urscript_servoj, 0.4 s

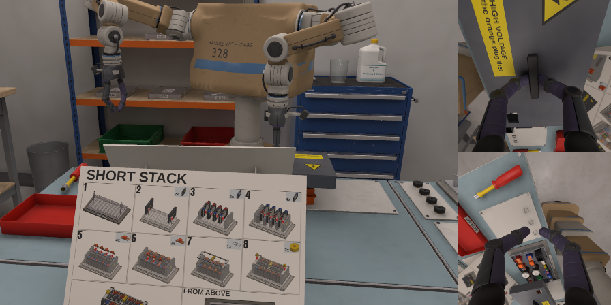R joints 120 48 -122 118 -73 13 -24, 344 -331 225, 0 0 -100, -100 0 0, 15, tips 0 -16 146, 0 15 146. L joints 98 34 -112 122 -72 -3 18, 312 237 142, 0 0 -100, 93 38 0, 9, tips 0 12 145, 0 -14 146. Torso joints 629. Base. Camera 1398 650 537, -84 -44 -32, -46 89 1
servoj([2.0976, 0.8444, -2.1268, 2.0601, -1.2769, 0.2304, -0.4197]) # right
rq_move(225) # right
set_thumb([0.000, -0.016, 0.146]) # right
set_index([0.000, 0.015, 0.146]) # right
servoj([1.7132, 0.5971, -1.9488, 2.1316, -1.2605, -0.0593, 0.3220]) # left
rq_move(237) # left
set_thumb([0.000, 0.012, 0.145]) # left
set_index([0.000, -0.014, 0.146]) # left
set_torso([0.629])
set_base([0.000, 0.000, 0.0000])

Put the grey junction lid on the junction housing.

servoj([2.0993, 0.8460, -2.1262, 2.0614, -1.2776, 0.2317, -0.4197]) # right
servoj([1.7224, 0.2236, -1.9372, 1.9447, -1.2084, 0.0146, 0.5149]) # left
rq_move(255) # left
set_thumb([0.000, -0.017, 0.128]) # left
set_index([0.000, 0.027, 0.118]) # left
set_base([0.000, 0.000, -0.0002])
